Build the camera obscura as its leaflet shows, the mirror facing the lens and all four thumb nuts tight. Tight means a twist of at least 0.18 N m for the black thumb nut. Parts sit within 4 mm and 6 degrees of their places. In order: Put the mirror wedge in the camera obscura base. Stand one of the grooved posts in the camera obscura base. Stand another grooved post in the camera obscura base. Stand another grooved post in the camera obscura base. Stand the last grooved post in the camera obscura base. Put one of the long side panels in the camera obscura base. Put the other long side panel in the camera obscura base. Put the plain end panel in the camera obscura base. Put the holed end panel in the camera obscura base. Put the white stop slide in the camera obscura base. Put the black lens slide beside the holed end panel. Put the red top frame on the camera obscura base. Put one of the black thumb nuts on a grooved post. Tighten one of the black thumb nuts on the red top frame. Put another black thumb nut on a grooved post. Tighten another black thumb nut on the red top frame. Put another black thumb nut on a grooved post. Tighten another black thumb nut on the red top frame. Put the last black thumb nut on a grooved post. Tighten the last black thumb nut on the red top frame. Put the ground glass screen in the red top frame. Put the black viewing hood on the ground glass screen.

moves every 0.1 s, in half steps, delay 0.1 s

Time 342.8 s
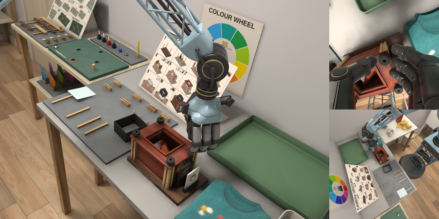C536 R542655421500600500541500409032t500472675i530524677m500527678r470524677e451515427

R498500499502404501500r500502501
R500498500502404501500
R500498500500404500500
R499500502500402500500
R499500502502400501500
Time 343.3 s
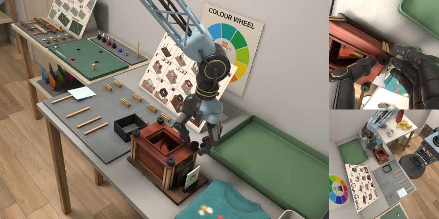C536 R542655421500600499599500486032t500471676i530526678m500527678r470526678e454511413

R500500500502400501500
R501500498500400500500
R500500500500400500500
R500500500502400501500
R501500498502398501500
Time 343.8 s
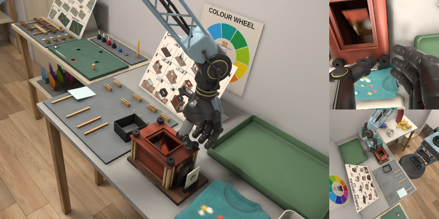C536 R542655421500600500569500573032t500471676i530526678m500527678r470526678e458510400

R498500499500400500500
R499500502500400500500
R500500500500400500500
R501500498500402500500
R500500500500404500500
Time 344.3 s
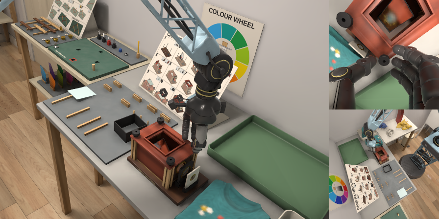C536 R542655421500600500490500599032t500471676i530526678m500527678r470526678e460510390

R500500500502404501500
R501500498502404501500
R501500498500404500500
R499500502500404500500
R499500502500404500500
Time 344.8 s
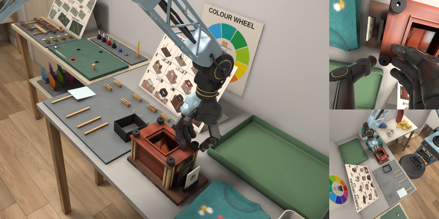C536 R542655421500600500410500544032t500471676i530526678m500527678r470526678e464514376

R498500499500404500500
R500500500502420501500
R500500500502458501500
hold
hold
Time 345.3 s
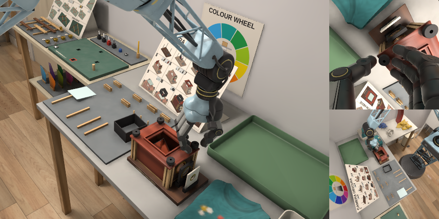C536 R542655421500600500400500490032t500471676i530526678m500527678r470526678e466517368

R500500500500500500500
hold
hold
Rt500503500i500497500m500497500r500497500
Rt500505500i500495500m500495500r500495500
R499502502t500505500m500495500r500495500
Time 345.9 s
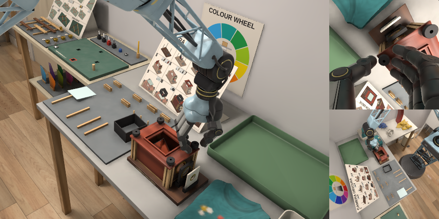C536 R542655421500600500401500490028t500473676i530524678m500525678r470524678e466517368

Rt500505500i500495500m500495500r500495500
Rt500503499i500499499m500498499r500498499
Rt500506498i500498499m500497499r500497499
Rt500509496i500497498m500495498r500496498
Rt500508497i500497499r500497499
Rt500508497m500494498r500497499
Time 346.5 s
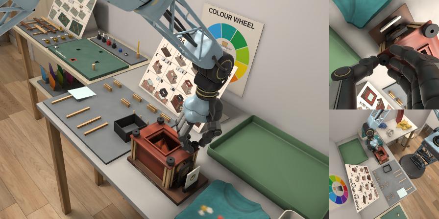C536 R542656421500600500400500490021t500477675i530520677m500522678r470519677e466517369

R498500499i500498500
R498502499500516500500
R498502499500552500500
R498500499500584500500
R497500501500596500500
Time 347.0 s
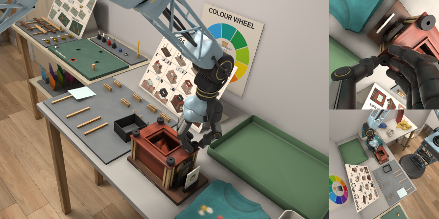C536 R542656421500600501401500516021t500478675i530517676m500522678r470516676e465516371

R497500501500598500500t500507498
R497500501497598501500
R497500501497598501500
R497500501500600500500
R497500501500602500500
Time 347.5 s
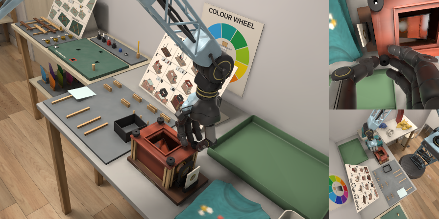C536 R542656421500600500452500588021t500478675i530517676m500522678r470516676e462512383

R497500501500602500500
R499500502500602500500t500507498m500493498
R499500502500602500500
R499500502500602500500
R499500502500602500500
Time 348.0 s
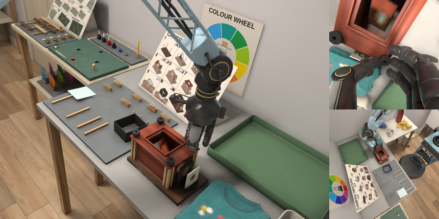C536 R542656421500600500544500590021t500479675i530517676m500522678r470516676e459510395

R501500503500602500500
R501500503499600502500
R501500503497600501500
R502500501498602499500
R502498501498602499500
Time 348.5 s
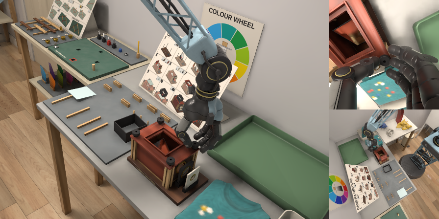C536 R542656421499600500599501515021t500478675i530517676m500522678r470516676e456510407

R502500501500600500500
R502500501500598500500
R500500500498596499500
R500502500498596499500
R501502498500596500500
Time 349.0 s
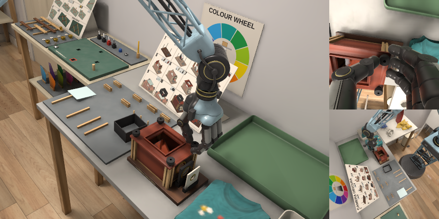C536 R542656422499600500564501423020t500479675i530517676m500522678r470516676e452513422

R501500498500596500500m500492498
R501500498498596499500
R501502498498596499500
R500502500500596500500
R499500497500596500500
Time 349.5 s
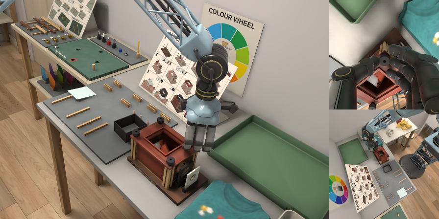C536 R542656422500600501479501402020t500478675i530516676m500522678r470516676e450518434

R499500497497594501500
R498500499497592501500m500493498
R498502499500592500500
R498500499500590500500t500506498
R498500499500564500500
